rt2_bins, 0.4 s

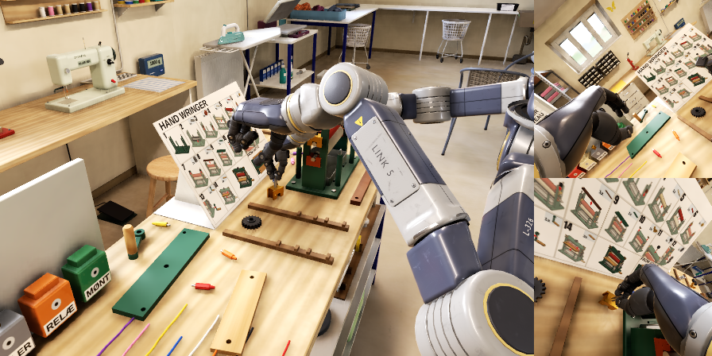R 689 27 71, 0 0 -100, 100 -9 0, 0, tips 15 40 124, 24 55 126, 6 52 125, -10 40 63, -21 39 57. L 490 356 313, 43 0 -90, -90 0 -43, 24, tips 15 -27 124, 23 -66 125, 6 -67 125, -10 -40 66, -21 -39 60. Base. Camera 61 836 600, 56 -68 -47, -77 -63 0

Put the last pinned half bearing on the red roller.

0 128 128 130 128 128 128 255 128 129 128 128 127 128 128 128 128 128 129 127 128 129 126 128 128 128 128 128 128 189 128 128 128 128 128 128 128 128 128 128 128 128 128 128 128 128 128 128
